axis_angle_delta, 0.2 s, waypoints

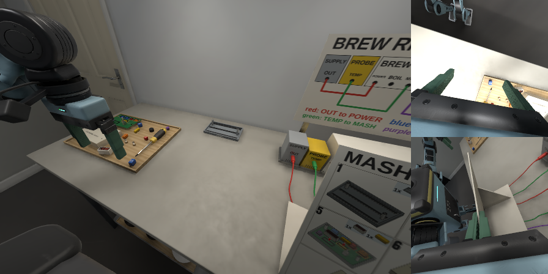R 424 -323 259, -20 75 -63, 86 -17 -48, 3. L 362 353 209, 0 0 -100, 0 100 0, 110. Base. Head 20 36. Camera 213 30 422, 76 28 -59, 35 -94 0

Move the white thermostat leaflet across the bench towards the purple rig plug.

right position: 0.1 0.1 -0.4; rotation: -0.53 0.85 -0.03 0.4; gripper: 0.0
left position: 0.1 0.0 0.0; rotation: 0.06 0.86 -0.51 0.1
base: 0.0 0.0 0.0
